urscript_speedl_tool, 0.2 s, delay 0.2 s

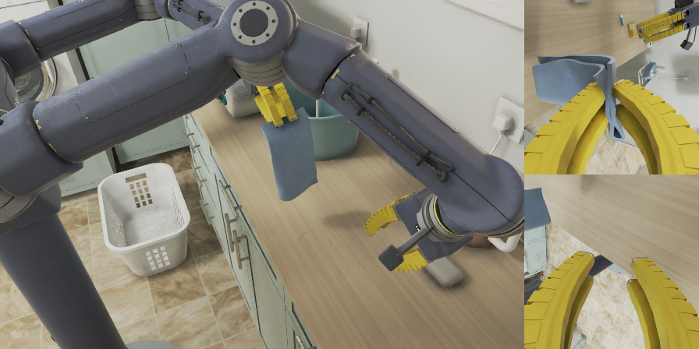R 166 550 485, -31 82 47, 45 57 -69, 41. L 13 473 743, 41 55 -73, 7 -82 -57, 2. Camera 740, -5 63 78, 100 7 0

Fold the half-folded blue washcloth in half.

speedl(in_tool([0.001, 0.000, 0.000, 0.00, 0.00, 0.00]), a=5) # right
rq_move(161) # right
speedl(in_tool([-0.035, -0.037, -0.001, 0.80, -0.21, 0.56]), a=5) # left
rq_move(250) # left
